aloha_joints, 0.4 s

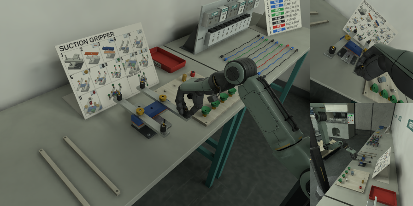R joints 77 -4 123 8 -80 -10, 229 -429 102, 3 -5 -100, 42 -91 6, 7, tips 20 43 148, 31 70 150, 7 69 149, -14 51 68. Torso joints 749. Base. Camera 611 143 669, -32 -71 -62, -93 36 6
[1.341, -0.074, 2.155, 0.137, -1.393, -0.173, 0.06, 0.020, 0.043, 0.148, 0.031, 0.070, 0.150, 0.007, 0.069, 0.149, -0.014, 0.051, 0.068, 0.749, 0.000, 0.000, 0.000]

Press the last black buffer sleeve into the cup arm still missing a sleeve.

[1.341, -0.068, 2.165, 0.136, -1.415, -0.171, 0.00, 0.022, 0.068, 0.138, 0.028, 0.057, 0.145, 0.007, 0.059, 0.144, -0.014, 0.051, 0.068, 0.749, 0.000, 0.000, 0.000]
